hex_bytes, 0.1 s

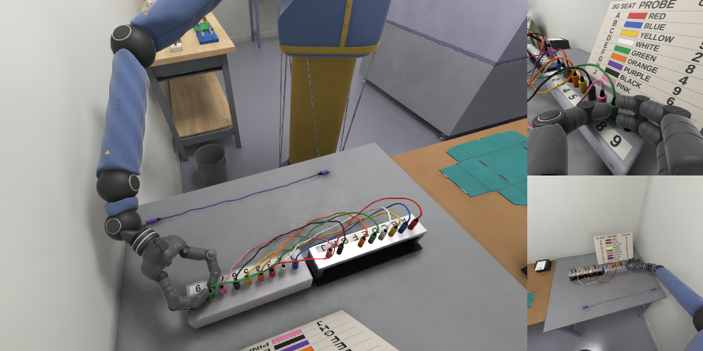R -154 571 170, 79 36 -49, -52 -3 -86, 6, tips 0 -17 160, 15 9 160, -15 13 161. Base. Camera 652, -4 73 68, 100 5 0

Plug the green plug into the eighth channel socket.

7F77F97FA80B711807FFF800800800800800800800800800800800800
